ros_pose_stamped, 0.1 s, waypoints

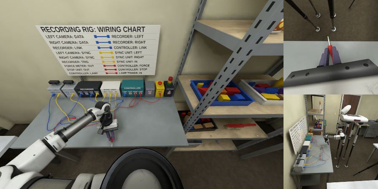R 472 193 47, -40 -9 -91, -23 97 1, 12. Base. Head 0 46. Camera 250 0 673, 70 0 -72, 0 -100 0
pose: {position: {x: 0.4724, y: 0.1929, z: 0.0467}, orientation: {x: 0.114, y: -0.971, z: 0.022, w: 0.209}}
gripper: {position: 0.0121}
base: {forward: 0.0000, left: 0.0000, turn_left: 0.000}
head: {pan: 0.000, tilt: 0.798}

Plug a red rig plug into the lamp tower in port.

pose: {position: {x: 0.5029, y: 0.1504, z: 0.0739}, orientation: {x: 0.265, y: -0.941, z: 0.053, w: 0.203}}
gripper: {position: 0.0000}
base: {forward: -0.0001, left: -0.0006, turn_left: 0.000}
head: {pan: 0.002, tilt: 0.798}
